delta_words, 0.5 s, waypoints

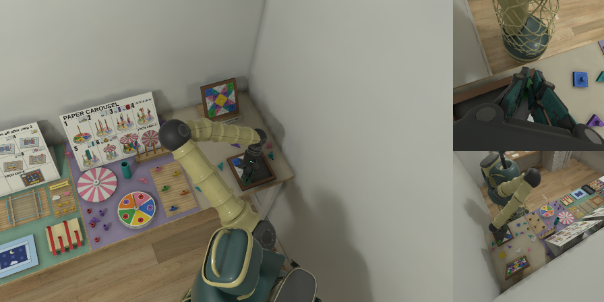R 254 1597 808, -10 87 -49, -98 0 20, 10. Base. Camera 2452, 8 85 51, 100 -10 0

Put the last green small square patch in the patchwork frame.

R left 1 down 6 near 4 tipaway 0 open 14 B500500500
